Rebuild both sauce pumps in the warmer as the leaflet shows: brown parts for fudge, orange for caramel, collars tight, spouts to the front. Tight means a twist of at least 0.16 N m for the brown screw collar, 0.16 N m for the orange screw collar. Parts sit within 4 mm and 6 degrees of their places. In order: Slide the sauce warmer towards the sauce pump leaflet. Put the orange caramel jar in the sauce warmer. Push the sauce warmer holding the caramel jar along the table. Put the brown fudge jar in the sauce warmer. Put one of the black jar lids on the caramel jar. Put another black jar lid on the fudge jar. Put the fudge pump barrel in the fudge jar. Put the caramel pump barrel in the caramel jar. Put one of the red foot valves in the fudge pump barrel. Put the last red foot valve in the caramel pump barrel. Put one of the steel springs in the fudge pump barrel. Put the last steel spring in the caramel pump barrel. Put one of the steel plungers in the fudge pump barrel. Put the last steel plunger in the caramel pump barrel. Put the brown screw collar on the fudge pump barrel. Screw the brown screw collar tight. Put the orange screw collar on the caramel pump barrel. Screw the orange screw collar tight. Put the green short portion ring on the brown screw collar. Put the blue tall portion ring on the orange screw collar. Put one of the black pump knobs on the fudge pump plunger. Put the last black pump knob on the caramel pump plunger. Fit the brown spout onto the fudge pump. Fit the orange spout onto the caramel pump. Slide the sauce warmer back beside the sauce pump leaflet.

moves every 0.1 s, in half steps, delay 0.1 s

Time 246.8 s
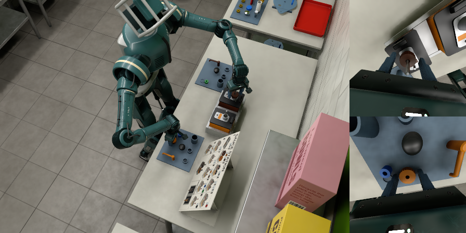C558 R484914463499600500461500408052e429827422 L572879517500600499411499454060e554822590

L500500500500440500500
L500500500500438500500
L500500500500440500500
L500502500500454500500
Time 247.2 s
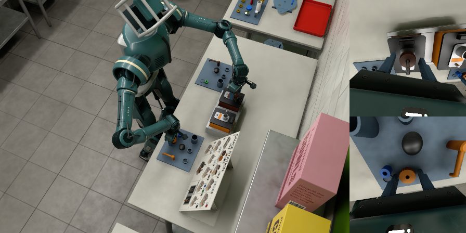C558 R484914463499600500461500408052e429827422 L572879517500600499442499419060e554823591

L498500499500478500500
hold
hold
hold
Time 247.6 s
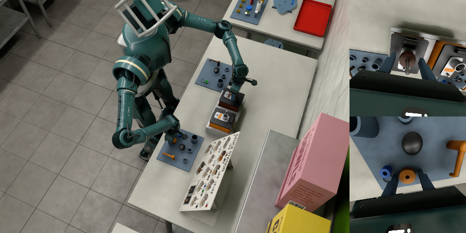C558 R484914463499600500461500408052e429827422 L572879517501600499455499411060e554824590

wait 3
L500500500500500500497
L500500500500500500497
L500500500500500500497
L500500500500500500497
hold
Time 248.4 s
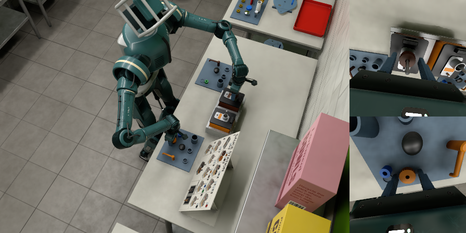C558 R484914463499600500461500408052e429827422 L572879517501600499455499411054e554824590

L500500500500500500497
hold
L500500500500500500497
hold
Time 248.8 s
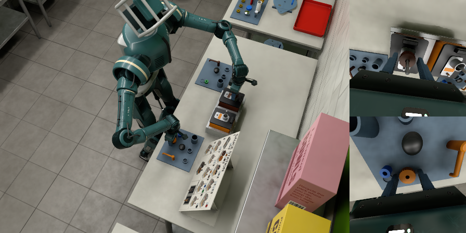C558 R484914463499600500461500408052e430827422 L572879517501600499455499411048e554824590

L500500500500500500497
hold
L500500500500500500497
hold
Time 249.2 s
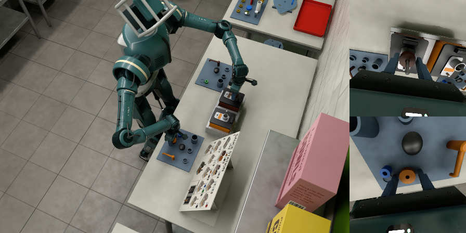C558 R484914463499600500461500408052e429827422 L572879517501600499455499411042e554824590

L500500500500500500497
hold
L500502500500500500497
hold
L500500500500500500497
L500500500500500500497
L500500500500500500497
L500500500500500500497
L500500500500500500497
L500500500500500500497
L500500500500500500497
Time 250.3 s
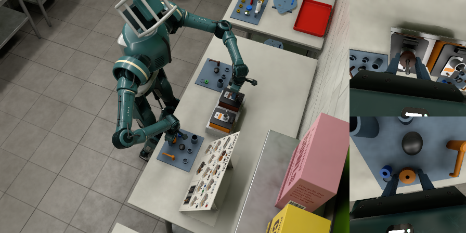C558 R484914463499600500461500408052e430827422 L572879517501600499455499411039e554824591

L500500500500500500497
L500500500500500500497
L500500500500500500497
L500500500500500500497
L500500500500500500497
L500500500500500500497
L500500500500500500497
L500500500500500500497
L500500500500500500497
L500500500500500500497
L500500500500500500497
L500500500500500500497
L500500500500500500497
L500500500500500500497
L500500500500508500497
L500502500500520500497
L500502500500528500497
L500502500500530500497
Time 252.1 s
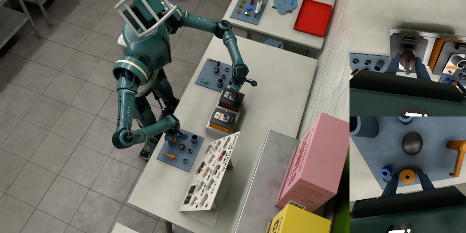C558 R484914463499600500461500408052e429827422 L572879517500600499444499417039e554823591

L500500500501530498497
L500500500501530498497
L500500500500530500500
L502502501500530500500
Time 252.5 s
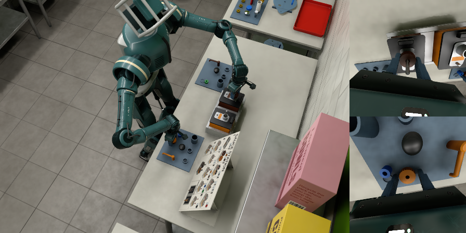C558 R484914463499600500461500408052e430827422 L572879517500600499426500433039e554823590

L502500501500530500500
L502500501500530500500
L502500501501530498500
L500500500501530498500
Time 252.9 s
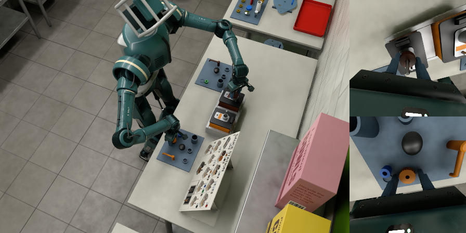C558 R484914463499600500461500408052e429827422 L572879517500600499413500451039e554822591

L500502500500530500500
L500502500500530500500
L500500500500530500500
L500500500501530498500
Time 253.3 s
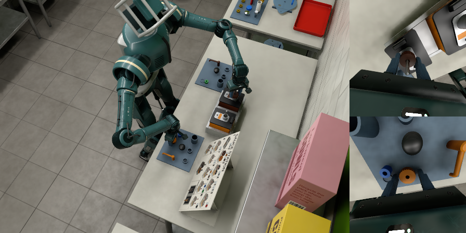C558 R484914463499600500461500408052e430827422 L572879517500600499404499473039e554822590

L500500500501530498497
L502500501500530500500
L502500501500524500500
hold
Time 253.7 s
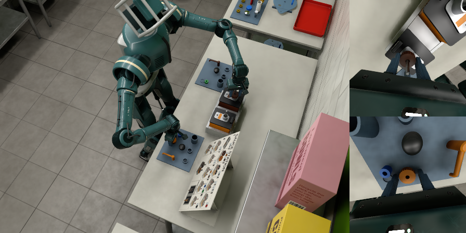C558 R484914463499600500461500408052e429827422 L572879517500600499400499494039e554821590

hold
hold
hold
L500500500501516498500
L500500500501546498500
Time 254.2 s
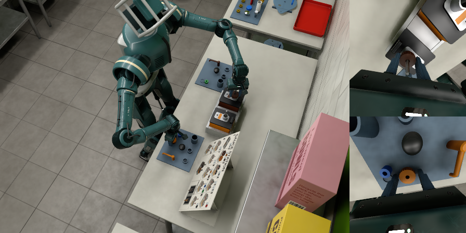C558 R484914463499600500461500408052e429827422 L572879517500600499400500499039e554821590

L500502500500566500500
L500502500500570500500
L500502500501570498497
L500502500501572498500
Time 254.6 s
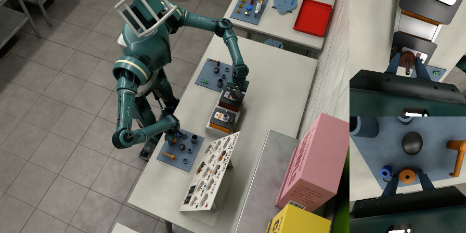C558 R484914463499600500461500408052e429827422 L572879517499600499413500549039e555820590

L500502500500572500500
L500500500500572500500
L501500498500570500500
L501500498500570500500
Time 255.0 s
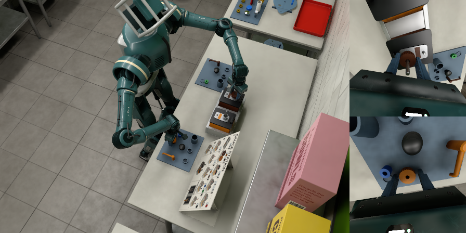C558 R484914463499600500461500408052e430827422 L572879517499600500451499587039e555819590

L500500500498572499500
L500500500498570499497
L500500500500570500500
L500500500500572500500
